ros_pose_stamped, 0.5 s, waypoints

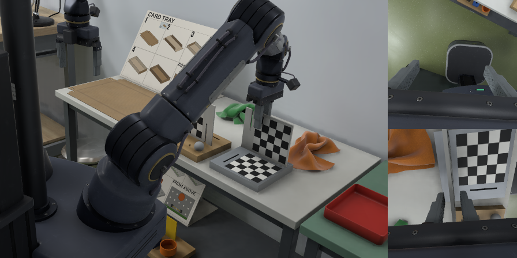R 551 -301 123, 0 0 -100, -95 30 0, 25. L 384 204 230, 0 0 -100, 0 -100 0, 110. Camera -617 -612 660, 82 37 -43, 44 -90 7
right_pose: {position: {x: 0.5511, y: -0.3009, z: 0.1226}, orientation: {x: 0.590, y: -0.807, z: 0.000, w: 0.002}}
right_gripper: {position: 0.0255}
left_pose: {position: {x: 0.3837, y: 0.2039, z: 0.2304}, orientation: {x: -1.000, y: 0.000, z: 0.001, w: 0.000}}
left_gripper: {position: 0.1100}

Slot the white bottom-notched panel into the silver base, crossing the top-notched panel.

right_pose: {position: {x: 0.5517, y: -0.2875, z: 0.1588}, orientation: {x: 0.590, y: -0.807, z: 0.000, w: 0.002}}
left_pose: {position: {x: 0.3836, y: 0.2039, z: 0.2304}, orientation: {x: -1.000, y: 0.000, z: 0.000, w: 0.000}}
